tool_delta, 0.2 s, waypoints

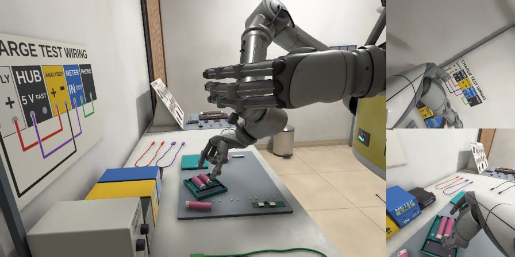R 21 308 601, -51 83 -22, -36 2 93, 40, tips 12 12 134, 16 89 136, 7 47 80, -11 43 71. L 72 18 366, -66 -2 75, 75 -16 65, 104, tips 9 10 133, 25 -112 135, 6 -113 135, -11 -113 131. Base. Camera 364, -2 28 96, 100 6 0

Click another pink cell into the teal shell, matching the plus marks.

R502500501499476499486t502510501i500489500m500500500r500500500 L500500500500500500500 B500500500
